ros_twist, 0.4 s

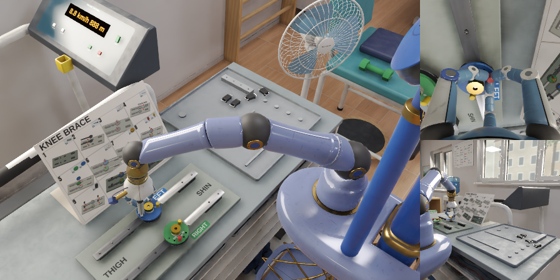R 516 436 50, 5 3 -100, 80 -60 2, 6, tips 0 -11 132, 10 5 132, -10 5 132. Base. Camera -133 875 1138, 44 -53 -72, -76 -65 1

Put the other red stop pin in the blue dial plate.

twist: {linear: {x: 0.000, y: 0.000, z: 0.000}, angular: {x: 0.00, y: 0.00, z: 0.00}}
gripper: {position: 0.008}
thumb: {thumb_x: 0.000, thumb_y: -0.010, thumb_z: 0.005}
index: {index_x: 0.013, index_y: 0.007, index_z: 0.006}
middle: {middle_x: -0.013, middle_y: 0.004, middle_z: 0.006}
cmd_vel: {linear: {x: 0.000, y: 0.000}, angular: {z: 0.000}}
